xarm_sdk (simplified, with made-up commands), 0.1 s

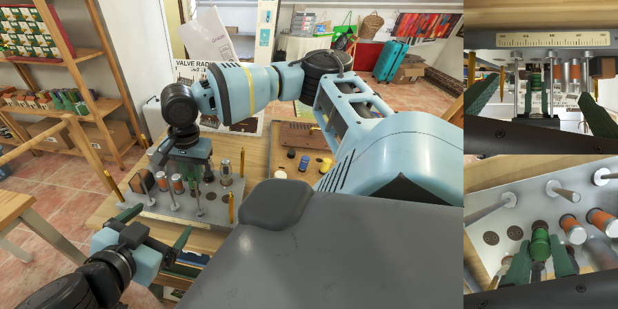R 453 -304 948, 0 0 -100, 92 40 0, 26. L 411 -170 955, 33 -83 -45, 94 26 20, 110. Base. Head -55 40. Camera 159 -70 1329, 44 -63 -64, -82 -57 0
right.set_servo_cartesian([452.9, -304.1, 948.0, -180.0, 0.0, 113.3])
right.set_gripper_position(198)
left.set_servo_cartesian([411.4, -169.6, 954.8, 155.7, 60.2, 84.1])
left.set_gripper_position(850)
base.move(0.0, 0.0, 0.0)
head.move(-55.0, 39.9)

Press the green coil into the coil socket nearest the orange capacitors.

right.set_servo_cartesian([452.5, -304.7, 943.6, -179.9, 0.0, 112.9])
right.set_gripper_position(150)
left.set_servo_cartesian([411.3, -169.6, 954.5, 155.8, 60.2, 84.2])
base.move(0.1, 0.0, 0.0)
head.move(-54.9, 39.9)
